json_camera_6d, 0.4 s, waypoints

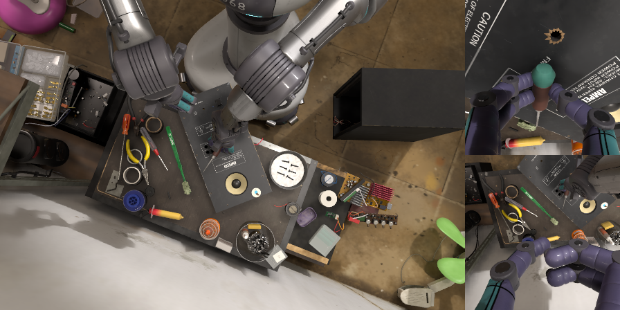R -100 -89 620, 0 8 100, 93 36 -3, 0, tips 0 0 96, 8 7 72, -8 7 72. L -32 -18 944, -15 29 94, 83 56 -4, 8, tips 0 9 96, 8 -11 97, -8 -10 97. Camera 989, 0 -8 -100
{"right": {"position": [-0.100, -0.089, 0.620], "rotation": [0.362, -0.929, 0.077, 0.932, 0.361, -0.034], "gripper": 0.000, "thumb": [0.000, 0.000, 0.096], "index": [0.008, 0.007, 0.072], "middle": [-0.008, 0.007, 0.072]}, "left": {"position": [-0.032, -0.018, 0.944], "rotation": [0.542, -0.775, 0.325, 0.828, 0.560, -0.044], "gripper": 0.008, "thumb": [0.000, 0.009, 0.096], "index": [0.008, -0.011, 0.097], "middle": [-0.008, -0.010, 0.097]}}

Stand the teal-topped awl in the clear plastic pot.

{"right": {"position": [-0.100, -0.089, 0.620], "rotation": [0.362, -0.929, 0.078, 0.932, 0.361, -0.034], "gripper": 0.000, "thumb": [0.000, 0.000, 0.096], "index": [0.008, 0.007, 0.072], "middle": [-0.008, 0.007, 0.072]}, "left": {"position": [-0.015, -0.006, 0.861], "rotation": [0.115, -0.898, 0.425, 0.974, 0.186, 0.129], "gripper": 0.000, "thumb": [0.000, -0.005, 0.087], "index": [0.008, 0.004, 0.091], "middle": [-0.008, 0.003, 0.091]}}
